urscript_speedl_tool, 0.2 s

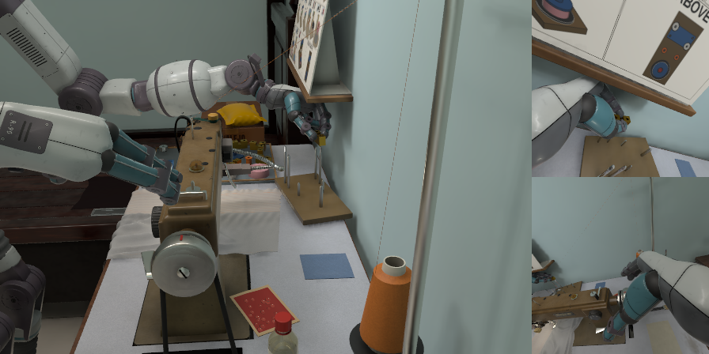R -185 241 537, 14 71 69, 98 0 -20, 119, tips 21 -14 152, 30 130 154, 6 130 155. L 116 404 1142, 30 55 -78, -93 0 -36, 0, tips 21 -44 153, 24 -73 154, 9 -56 78. Base. Camera 547, -1 41 91, 100 2 0

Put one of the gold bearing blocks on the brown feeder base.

speedl(in_tool([0.000, 0.000, 0.000, 0.00, 0.00, 0.00]), a=5) # right
rq_move(0) # right
set_thumb([0.000, 0.000, 0.000]) # right
set_index([0.000, 0.000, 0.000]) # right
set_middle([0.000, 0.000, 0.000]) # right
speedl(in_tool([-0.013, -0.002, 0.000, -0.06, -0.02, -0.08]), a=5) # left
rq_move(255) # left
set_thumb([0.008, -0.001, 0.000]) # left
set_index([0.000, 0.000, 0.000]) # left
set_middle([0.000, 0.000, 0.000]) # left
set_base([0.000, 0.000, 0.00])
